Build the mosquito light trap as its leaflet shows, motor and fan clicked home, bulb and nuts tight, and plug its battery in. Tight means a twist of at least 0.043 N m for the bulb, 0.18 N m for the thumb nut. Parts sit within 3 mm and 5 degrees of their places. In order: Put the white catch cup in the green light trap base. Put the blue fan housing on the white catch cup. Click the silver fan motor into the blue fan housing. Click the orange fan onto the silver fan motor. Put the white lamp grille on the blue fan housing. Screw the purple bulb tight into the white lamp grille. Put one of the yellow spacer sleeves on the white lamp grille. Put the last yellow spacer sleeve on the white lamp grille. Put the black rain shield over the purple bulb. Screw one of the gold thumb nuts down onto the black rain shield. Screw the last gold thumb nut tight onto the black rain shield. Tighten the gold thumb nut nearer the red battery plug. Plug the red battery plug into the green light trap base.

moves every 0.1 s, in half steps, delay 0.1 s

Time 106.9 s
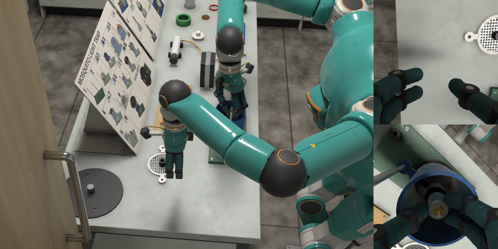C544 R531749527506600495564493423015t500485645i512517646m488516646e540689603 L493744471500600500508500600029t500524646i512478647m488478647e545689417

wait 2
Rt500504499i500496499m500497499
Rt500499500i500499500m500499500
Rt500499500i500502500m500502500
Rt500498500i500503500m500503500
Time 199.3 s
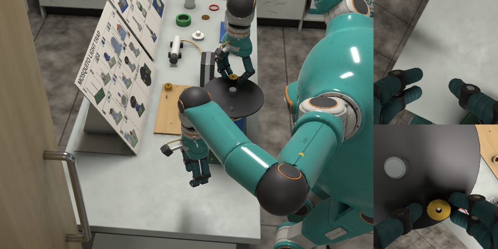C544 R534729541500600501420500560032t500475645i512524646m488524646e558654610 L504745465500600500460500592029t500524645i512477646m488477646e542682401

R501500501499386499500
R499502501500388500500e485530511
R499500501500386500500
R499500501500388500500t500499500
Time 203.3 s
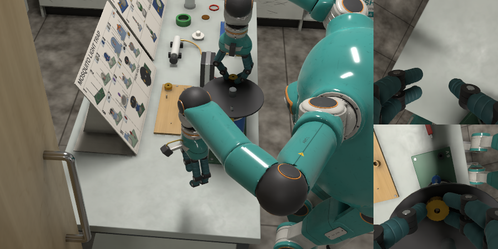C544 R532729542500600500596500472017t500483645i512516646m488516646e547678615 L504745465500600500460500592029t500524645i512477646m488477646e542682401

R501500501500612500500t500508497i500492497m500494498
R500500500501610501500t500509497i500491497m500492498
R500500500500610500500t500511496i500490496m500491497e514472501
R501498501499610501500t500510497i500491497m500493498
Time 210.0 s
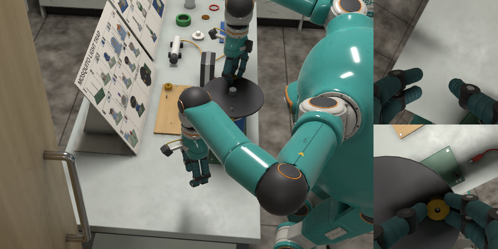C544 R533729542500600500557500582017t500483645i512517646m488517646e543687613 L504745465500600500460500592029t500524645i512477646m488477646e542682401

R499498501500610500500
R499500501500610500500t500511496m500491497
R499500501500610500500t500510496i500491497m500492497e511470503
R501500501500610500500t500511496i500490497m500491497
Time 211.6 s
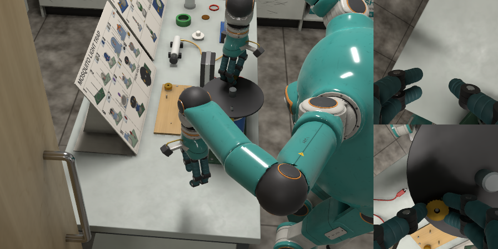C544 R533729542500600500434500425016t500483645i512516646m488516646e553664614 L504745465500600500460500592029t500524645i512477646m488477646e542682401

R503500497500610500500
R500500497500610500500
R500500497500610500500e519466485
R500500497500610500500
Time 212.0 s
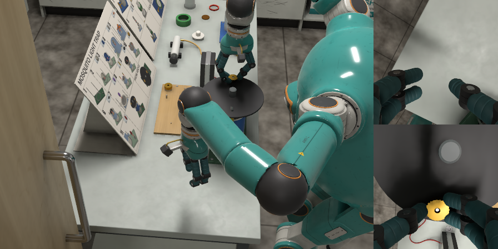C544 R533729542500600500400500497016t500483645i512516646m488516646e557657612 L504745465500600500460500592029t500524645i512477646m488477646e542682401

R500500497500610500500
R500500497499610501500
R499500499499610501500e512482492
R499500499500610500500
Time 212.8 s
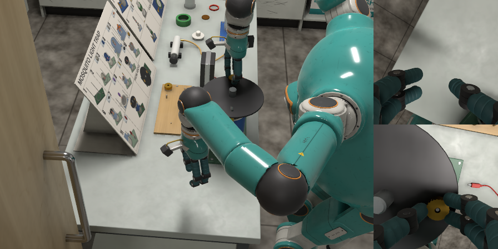C544 R533729541500600500490500599016t500483645i512517646m488516646e563647606 L504745465500600500460500592029t500524645i512477646m488477646e542682401

hold
hold
R500500500500498500500t500508497i500493498m500493498
R500500500500496500500t500503499i500498499m500498499
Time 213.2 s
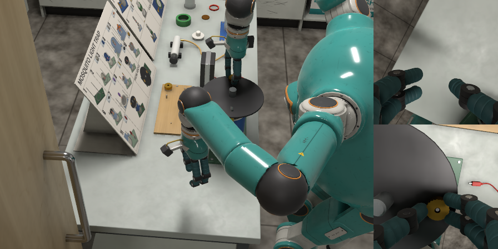C544 R533729542500600500491500600016t500483645i512517646m488516646e563646606 L504745465500600500460500592029t500524645i512477646m488477646e542682401

R500500500500492500500t500499500i500501500m500501500
R501500499500480500500t500498500i500502500m500502500
R501500501500442500500t500497500i500503500m500503500e491514511
R501500501500404500500t500496500i500504500m500504500
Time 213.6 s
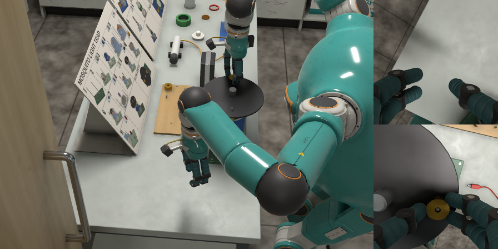C544 R533729541500600500479500598021t500481645i512519647m488518646e563647606 L504745465500600500460500592029t500524645i512477646m488477646e542682401

R501502501500386500500t500494500i500505500m500506500
R501502501500382500500e479536519
R500500503500382500500
R500498503500382500500
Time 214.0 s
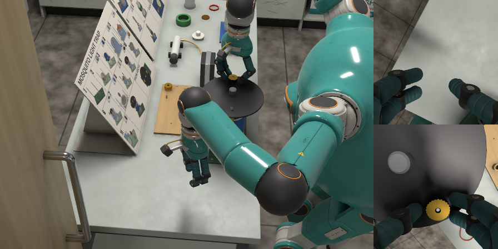C544 R533729542500600500413500549031t500475645i512524647m488524646e558654610 L504745465500600500460500592029t500524645i512477646m488477646e542682401

R500500503500382500500e482534513
R499500501500380500500
R499500501501382499500e483532508
R499500501501382499500
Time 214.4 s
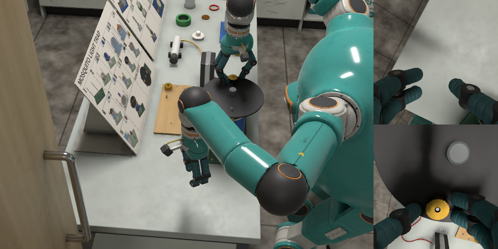C544 R533729542500600500406500465033t500475645i512525647m488524646e555662614 L504745465500600500460500592029t500524645i512477646m488477646e542682401

R497500500500382500500e484530503
R499500501500382500500
R500500500500382500500
R499502499500382500500e486532502
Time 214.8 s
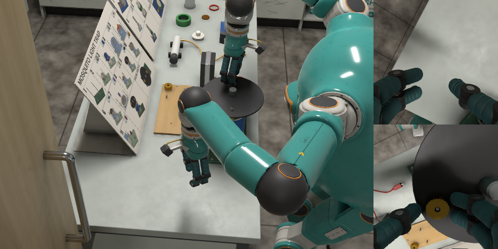C544 R533729543500600500467500405033t500475645i512525647m488524646e551668615 L504745465500600500460500592029t500524645i512477646m488477646e542682401

R497500497500382500500
R500498497500382500500
R499498499500382500500e487528498
R499500499500382500500
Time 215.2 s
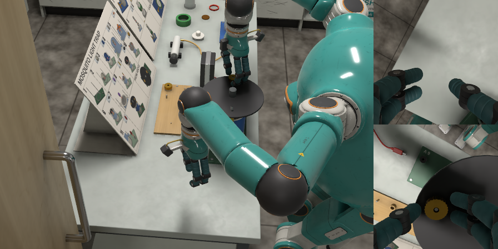C544 R533729542500600500552500415033t500475645i512525647m488524646e548676615 L504745465500600500460500592029t500524645i512477646m488477646e542682401

R499502499501382501500e490524498
R499502499501380501500
R501502499500382500500
R501502499500382500500e490526495
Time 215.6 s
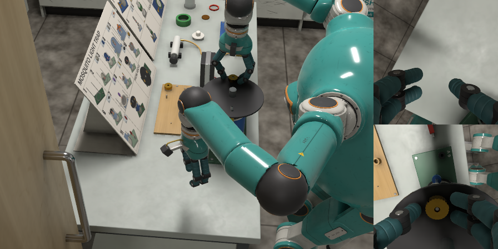C544 R532729542500600500599500486033t500475645i512525647m488524646e546681615 L504745465500600500460500592029t500524645i512477646m488477646e542682401

R501500499500382500500
R501500499500382500500e499500496
R501500499500382500500e500496497
R501500499501390501500
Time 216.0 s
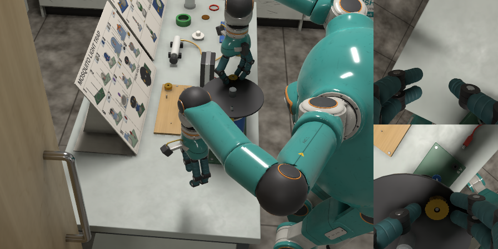C544 R533729542500600500574500567033t500475645i512525647m488524646e544686614 L504745465500600500460500592029t500524645i512477646m488477646e542682401

R501502499500430500500
R500500500500474500500
hold
hold
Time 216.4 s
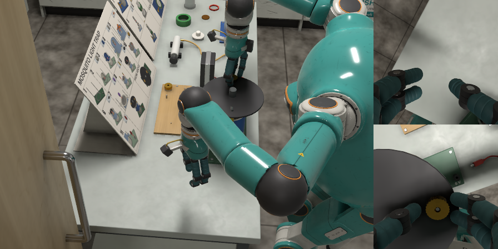C544 R533729541500600500540500592033t500475645i512525647m488524646e543688614 L504745465500600500460500592029t500524645i512477646m488477646e542682401

R500500500500502500500t500503500i500495499m500496500
Rt500511500i500487499m500489500
R499500501500502500500i500488500m500489500
R499500501500502500500i500493500m500493500
R497500500500508500500t500501499i500499499m500500499
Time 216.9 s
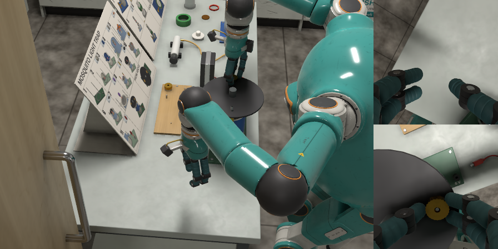C544 R533729542500600500541500591019t500482645i512517647m488517647e543688614 L504745465500600500460500592029t500524645i512477646m488477646e542682401

R497500500500520500500t500505497i500496497m500498498
R497500500500554500500t500506497i500495497m500496498e505484503
R499498501500590500500t500508497i500492498m500493498
R499498501500608500500i500493498
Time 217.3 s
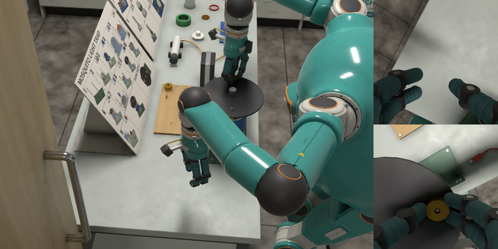C544 R532729542500600500558500581018t500482645i512517646m488517646e544686614 L504745465500600500460500592029t500524645i512477646m488477646e542682401

R499498501500610500500t500509497i500492498m500492498e510474505
R497498500500610500500t500510496i500491497m500491497
R497498500500610500500t500512496m500490497e510470502
R499500501500610500500t500511496i500490497
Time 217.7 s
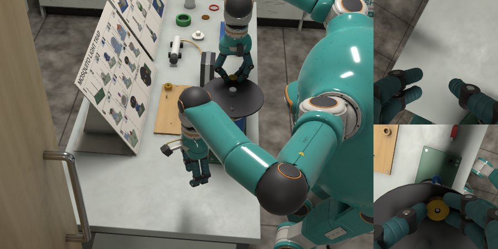C544 R532729542500600500599500515017t500483645i512517646m488517646e546681615 L504745465500600500460500592029t500524645i512477646m488477646e542682401

R499498501500610500500i500490496e513470502
R500498503499610501500
R501500501499612501500
R501498501500610500500e514468498
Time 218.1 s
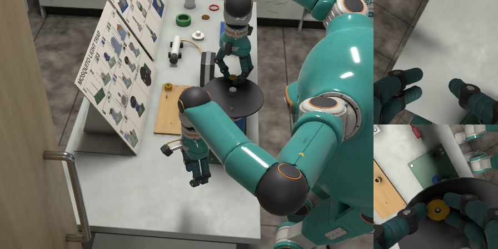C544 R532729542500600500584500446016t500483645i512517646m488517647e548675615 L504745465500600500460500592029t500524645i512477646m488477646e542682401

R500498500500610500500
R501498499500610500500t500509496i500492497m500492497
R503498500500610500500t500510496i500491497e514468495
R501500501500610500500t500510496i500492497
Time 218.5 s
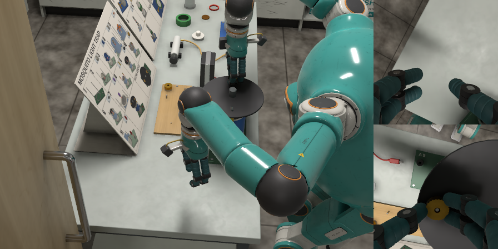C544 R533729542499600500508500400017t500483645i512516646m488516646e551669615 L504745465500600500460500592029t500524645i512477646m488477646e542682401

R500500500500610500500t500511496i500491497e515468492
R500498500499610499500t500508497i500494498m500494498
R500498500500610500500e516468491
R500500500500610500500
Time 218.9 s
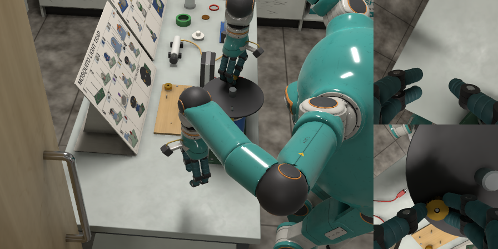C544 R533729542500600500433500426017t500482645i512516646m488516646e554662614 L504745465500600500460500592029t500524645i512477646m488477646e542682401

R501500499500612500500i500493498e519464488
R501498499499610501500i500494498
R501498499500610500500
R500500497500610500500t500509497e521466481
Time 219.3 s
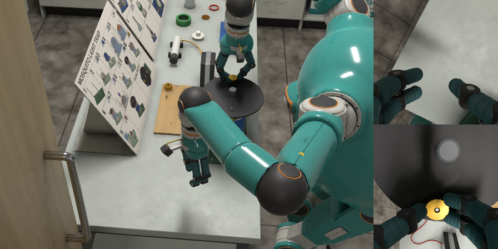C544 R533729542500600500400500499017t500482645i512516646m488516646e558655611 L504745465500600500460500592029t500524645i512477646m488477646e542682401

R500500500500606500500t500510497i500493498m500492497e516474485
R500500500500580500500t500508497i500494498m500492497e503494497
R500500503500552500500t500510496m500490496
R500502503500540500500t500511496i500494498m500489496
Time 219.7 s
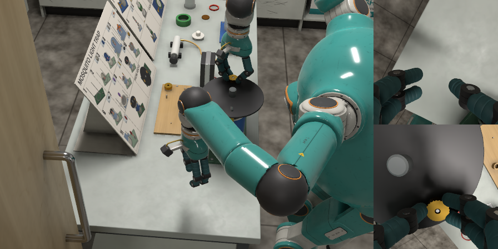C544 R533729541500600500424500565016t500483645i512515646m488518647e560651608 L504745465500600500460500592029t500524645i512477646m488477646e542682401

R503500503500538500500t500512495
R501500501500492500500
hold
hold
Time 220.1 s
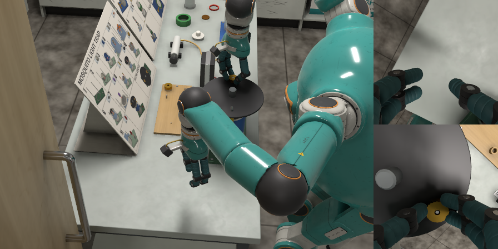C544 R533729541499600500436500577016t500483645i512513646m488517646e561650608 L504745465500600500460500592029t500524645i512477646m488477646e542682401

R501500501
hold
Rt500508497i500497499m500492497
R501500501500498500500t500502499i500499499m500498499
R503500500500496500500t500499500i500501500m500501500
Rt500498500i500502500m500502500
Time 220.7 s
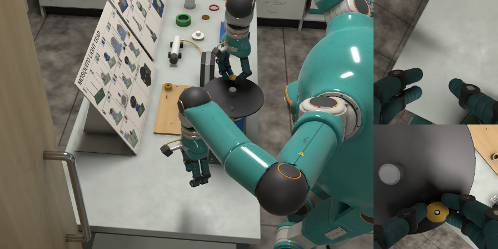C544 R533729541499600499432500573017t500482645i512514646m488518646e560651609 L504745465500600500460500592029t500524645i512477646m488477646e542682401

R501496501t500497500i500503500m500503500
R497476505500496500500t500495500i500505500m500504500
R486462515500490500500t500494500i500508500m500505500
R466472534500484500500e507504520
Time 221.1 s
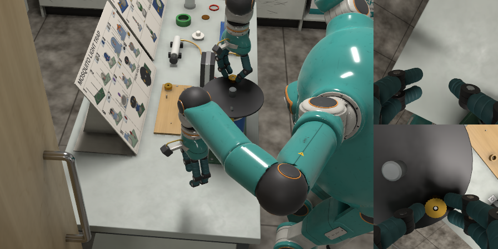C544 R532726542499600499430500571025t500478645i512518646m488522647e561650609 L504745465500600500460500592029t500524645i512477646m488477646e542682401

R449494548501478499500m500502500
R451508550501470499500
R458514543500462500500i500501501
R456520547500460500500
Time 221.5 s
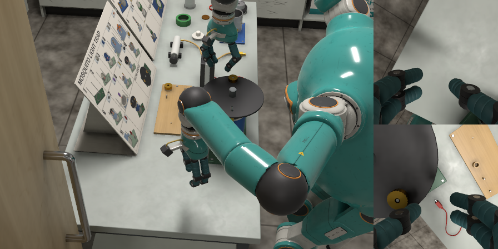C544 R523725552500600500417500556033t500475645i512524646m488524647e561654615 L504745465500600500460500592029t500524645i512477646m488477646e542682401

R449528554501462501500
R439536563501462501500e489540526
R433538569500460500500e489540523
R434538570500462500500e489540521
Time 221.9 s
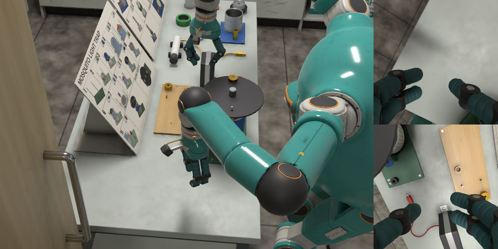C544 R511731564500600500405500530033t500474645i512525647m488524647e558662621 L504745465500600500460500592029t500524645i512477646m488477646e542682401

R437538567501462501500e488540516
R443538559501460501500e488540514
R451538550501460501500e485538508
R458534540501460501500e484530501
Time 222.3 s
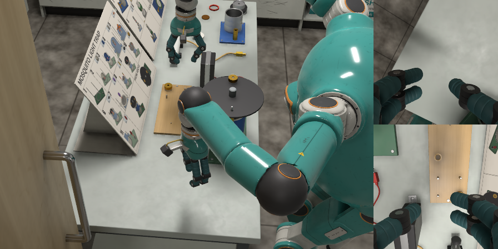C544 R498739578500600500400500501033t500474645i512525647m488524647e556671625 L504745465500600500460500592029t500524645i512477646m488477646e542682401

R461536535500462500500
R458554540500466500500
R459572545501470501500
R470580535501472501500
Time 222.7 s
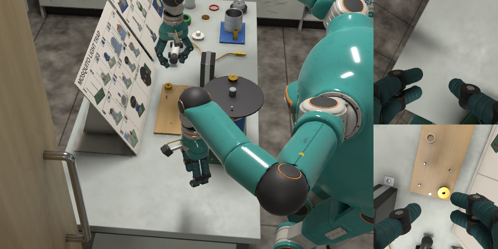C544 R489750586501600500403501475033t500474645i512525647m488524647e552679625 L504745465500600500460500592029t500524645i512477646m488477646e542682401

R483576520501474501500
R493562507500480500500e493528498
R499546501500488500500
R500524500
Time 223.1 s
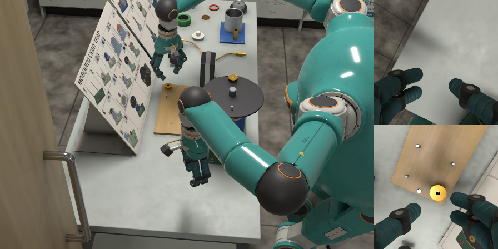C544 R486764590501600500409501459033t500474645i512525647m488524647e550689625 L504745465500600500460500592029t500524645i512477646m488477646e542682401

hold
hold
R500500500m500501500
R499512499
R497524500499500501500
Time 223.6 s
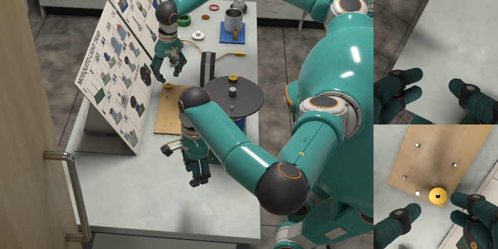C544 R486767590500600500409500458033t500474645i512525647m488525647e549690625 L504745465500600500460500592029t500524645i512477646m488477646e542681401

R497534500
R499536499
R500532497
R499522499
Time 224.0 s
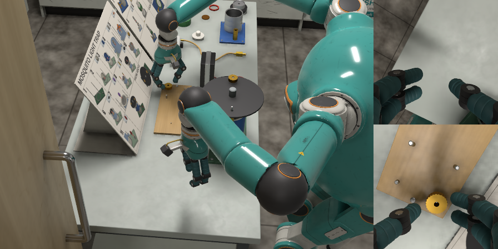C544 R485774590500600500409500458033t500474645i512525647m488525647e548694625 L504745465500600500460500592029t500524645i512477646m488477646e542681401

R499512501
hold
hold
hold
R501500499t500503501i500495500m500496500
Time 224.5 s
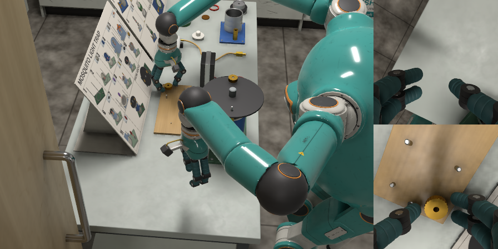C544 R485776590500600500409500458033t500474645i512525647m488525647e548696625 L504745465500600500460500592029t500524645i512477646m488477646e542681401

R501500499500498500500t500511501i500487500m500488500
Ri500487500m500488500
Rt500506500i500498500m500495500
Rt500503498i500497498m500499499
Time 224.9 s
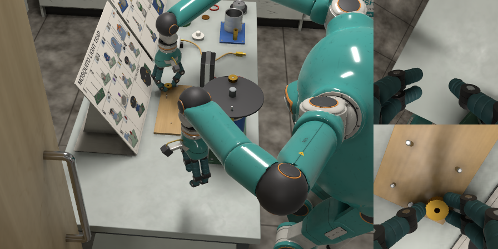C544 R485776590500600500410500457019t500481646i512517648m488518647e548696625 L504745465500600500460500592029t500524645i512477646m488477646e542681401

R500500500t500507496i500495497m500496498
R500486500t500506497m500496498
R500468500500496500500t500508497i500493498m500494498
R500450500500478500500t500507498
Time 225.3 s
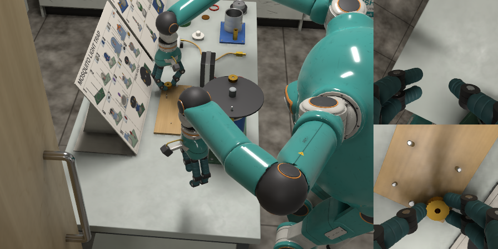C544 R485774590500600500410500457018t500482645i512517647m488517647e548695625 L504745465500600500460500592029t500524645i512477646m488477646e542682401

R500438500500456500500e507466502
R500424494500440500500
R502414487501430499500
R508410476500426500500
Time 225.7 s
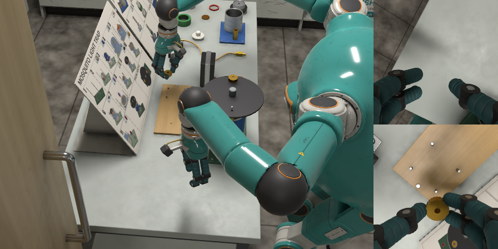C544 R486760589500600500430500429018t500482645i512516647m488517647e550689625 L504745465500600500460500592029t500524645i512477646m488477646e542682401

R519412467500426500500t500509497i500493498m500494498
R525420456500428500500t500510497i500492498m500493498e505462490
R525432450501428499500t500510496i500491497e502464485
R524450452501428499500t500508497i500492497e501476486
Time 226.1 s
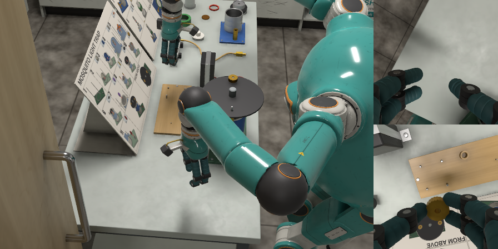C544 R490742582499600500477500403017t500483645i512517647m488517647e551681624 L504745465500600500460500592029t500524645i512477646m488477646e542682401

R525466456500426500500t500507497i500493497m500494498e498484489
R528472451500426500500t500506498i500493498m500495498
R534474442500426500500t500507498
R540476431500426497500t500508497i500493498m500494498
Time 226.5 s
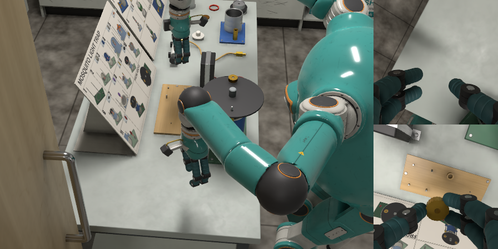C544 R495734571499600500531500405017t500482645i512516647m488517646e551677622 L504745465500600500460500592029t500524645i512477646m488477646e542681401

R545476425500426497500t500507498i500494498m500495499e490484471
R547480420500426500500
R548482419500426500500
R547480420500426500500
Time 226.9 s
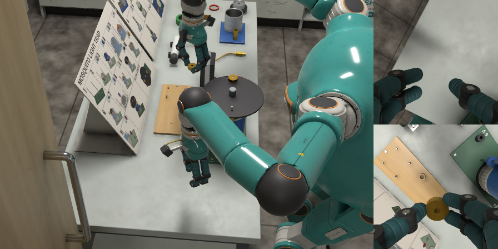C544 R505729555500600501577501436018t500482646i512516647m488517647e549674616 L504745465500600500460500592029t500524645i512477646m488477646e542682401

R545480425499426499500
R545480419499426499500e485490454
R543482416500426500500e485488444
R538484423500426500500e483494442
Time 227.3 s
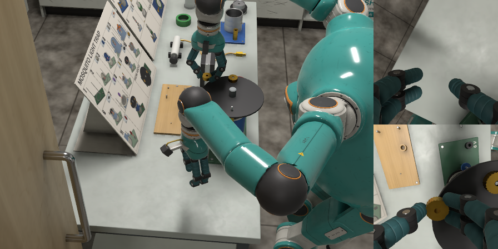C544 R515725538500600500599500487018t500482646i512516647m488517647e545673607 L504745465500600500460500592029t500524645i512477646m488477646e542682401

R533486435500426500500e486500451
R528488448499426499500e488506460
R525492456499430499500e489508464
R528490451500440500500e492502459
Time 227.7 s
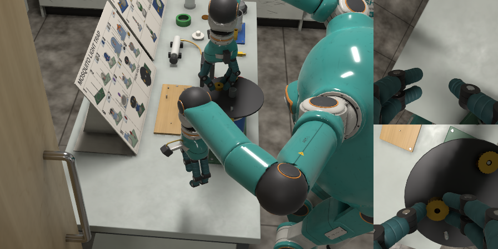C544 R522723524500600500591500541018t500482646i512516647m488517647e542673596 L504745465500600500460501592029t500524645i512477646m488477646e541681401

R531490442500452500500e495494453
R534500445500464500500
R529504455499476501500
R517512477500488500500
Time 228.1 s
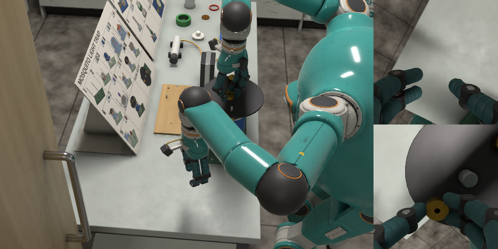C544 R528721513499600500573500568018t500482646i512516647m488517647e541672587 L504745465500600500460500592029t500524645i512477646m488477646e542681401

R506510492
R501510499
R499508499
R499504499
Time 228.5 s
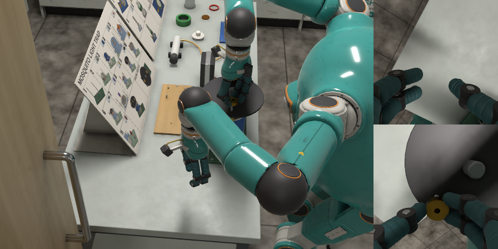C544 R530723511500600500571500571018t500482646i512516647m488517647e540674584 L504745465500600500460500592029t500524645i512477646m488477646e542681401

hold
hold
R500506503497500497500
R498510504496500493500
R498510504
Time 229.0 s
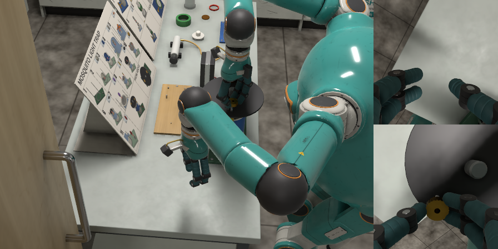C544 R530724510500600500571500571018t500482646i512516647m488517647e540675584 L504745465500600500460500592029t500524645i512477646m488477646e542681401

R499508501
R500510500
R501510499
R500506500
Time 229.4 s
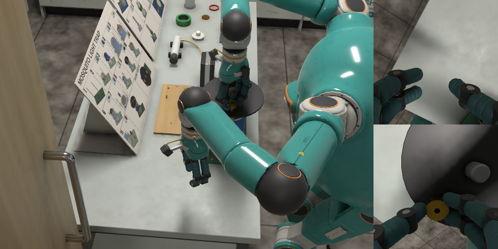C544 R530726511503600499571499571018t500482646i512516647m488517647e539677585 L504745465500600500460500592029t500524645i512477646m488477646e542681401

hold
hold
hold
R500502500t500509497i500493498m500494498
R500506500t500510496m500493497
